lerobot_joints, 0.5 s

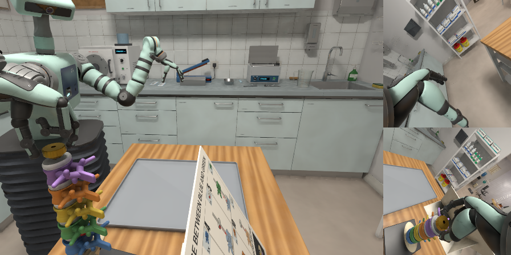R joints -23 79 70 79 132 -120 14, 270 -667 1162, 0 0 -100, 100 7 0, 17, tips 2 19 104, 25 59 105, 5 38 58. L joints 65 -14 25 108 44 -161 55, 535 167 1109, 0 0 -100, -100 0 0, 81, tips 13 10 103, 18 -89 104, 3 -90 105. Torso joints 269. Base. Camera 417 -988 1305, 17 91 -37, 98 -19 -1
{"right_j1.pos": -22.6, "right_j2.pos": 79.1, "right_j3.pos": 70.1, "right_j4.pos": 79.4, "right_j5.pos": 132.3, "right_j6.pos": -120.1, "right_j7.pos": 13.6, "right_grip.pos": 21, "right_thumb_x.pos": 1.6, "right_thumb_y.pos": 18.7, "right_thumb_z.pos": 104.4, "right_index_x.pos": 24.8, "right_index_y.pos": 58.8, "right_index_z.pos": 105.3, "right_middle_x.pos": 5.4, "right_middle_y.pos": 37.7, "right_middle_z.pos": 58.2, "left_j1.pos": 64.9, "left_j2.pos": -14.4, "left_j3.pos": 24.9, "left_j4.pos": 107.8, "left_j5.pos": 43.6, "left_j6.pos": -160.7, "left_j7.pos": 55.5, "left_grip.pos": 100, "left_thumb_x.pos": 12.8, "left_thumb_y.pos": 10.3, "left_thumb_z.pos": 103.3, "left_index_x.pos": 17.8, "left_index_y.pos": -89.0, "left_index_z.pos": 104.3, "left_middle_x.pos": 3.4, "left_middle_y.pos": -89.5, "left_middle_z.pos": 105.2, "t1.pos": 269.0, "forward.pos": 0.0, "left.pos": 0.0, "turn_left.pos": 0.0}

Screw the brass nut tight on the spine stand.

{"right_j1.pos": -22.6, "right_j2.pos": 79.1, "right_j3.pos": 70.1, "right_j4.pos": 79.4, "right_j5.pos": 132.3, "right_j6.pos": -120.1, "right_j7.pos": 13.6, "right_grip.pos": 0, "right_thumb_x.pos": 6.4, "right_thumb_y.pos": 32.4, "right_thumb_z.pos": 104.6, "right_index_x.pos": 22.6, "right_index_y.pos": 43.9, "right_index_z.pos": 103.1, "right_middle_x.pos": 5.4, "right_middle_y.pos": 37.7, "right_middle_z.pos": 57.5, "left_j1.pos": 64.9, "left_j2.pos": -14.4, "left_j3.pos": 24.9, "left_j4.pos": 107.8, "left_j5.pos": 43.6, "left_j6.pos": -160.7, "left_j7.pos": 55.5, "left_grip.pos": 100, "left_thumb_x.pos": 12.8, "left_thumb_y.pos": 10.3, "left_thumb_z.pos": 103.3, "left_index_x.pos": 17.8, "left_index_y.pos": -89.0, "left_index_z.pos": 104.3, "left_middle_x.pos": 3.4, "left_middle_y.pos": -89.5, "left_middle_z.pos": 105.3, "t1.pos": 268.9, "forward.pos": 0.1, "left.pos": 0.1, "turn_left.pos": 0.0}
